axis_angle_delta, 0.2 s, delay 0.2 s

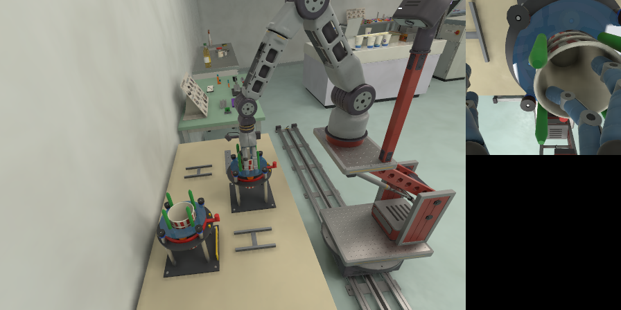R 684 84 242, 2 2 -100, 0 -100 -2, 126, tips 18 -85 141, 18 61 149, -18 10 147, -18 -87 140. Base. Camera 742 892 830, 1 -83 -56, -99 6 -11

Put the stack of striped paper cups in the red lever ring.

position: 0.1 0.1 -1.0; gripper: 12.6; thumb: 0.0 -0.1 0.0; index: 0.0 0.4 -0.1; middle: 0.0 -0.3 -0.1; ring: 0.0 0.0 0.0
base: 0.0 0.0 0.0
